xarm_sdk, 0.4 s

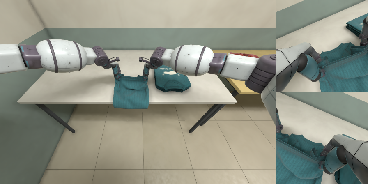R 812 -53 907, -16 21 -96, 99 -1 -17, 0, tips 22 46 152, 30 67 154, 6 66 153. L 810 153 912, -16 -21 -96, -99 1 16, 0, tips 22 -48 152, 30 -68 154, 6 -68 153. Base. Head 0 49. Camera 189 0 1449, 66 0 -75, 0 -100 0
right.set_servo_cartesian([811.5, -53.3, 906.6, -170.2, -11.8, 87.6])
right.set_gripper_position(0)
right.move_thumb(22.1, 46.1, 152.2)
right.move_index(30.0, 66.6, 154.1)
right.move_middle(5.9, 65.6, 152.8)
left.set_servo_cartesian([810.0, 152.6, 911.5, 170.5, -12.1, -88.5])
left.set_gripper_position(0)
left.move_thumb(22.2, -47.6, 152.2)
left.move_index(30.1, -67.7, 153.9)
left.move_middle(6.1, -68.1, 153.0)
base.move(0.0, 0.0, 0.0)
head.move(0.0, 48.8)

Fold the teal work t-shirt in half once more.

right.set_servo_cartesian([833.8, -53.6, 887.4, -164.1, -11.0, 86.2])
right.set_gripper_position(1)
right.move_thumb(23.1, 60.0, 147.3)
right.move_index(29.4, 56.7, 150.3)
right.move_middle(6.1, 63.0, 151.6)
left.set_servo_cartesian([832.9, 152.7, 892.1, 164.4, -11.6, -87.3])
left.move_thumb(23.4, -60.5, 147.8)
left.move_index(29.8, -58.8, 150.9)
left.move_middle(6.5, -65.9, 152.3)
base.move(0.1, 0.0, 0.0)
head.move(-0.1, 48.8)
